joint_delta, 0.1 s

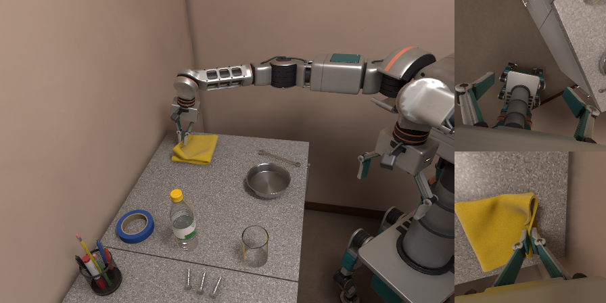R joints 88 53 -78 36 -133 98 -99, 657 -728 45, 17 -14 -98, 76 -61 22, 5. L joints 117 10 -89 99 -102 112 -127, 419 -15 211, 0 0 -100, 0 -100 0, 144. Torso joints 280. Camera 991 261 817, -36 -68 -64, -85 52 -7

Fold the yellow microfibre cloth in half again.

R495497503495502489502495
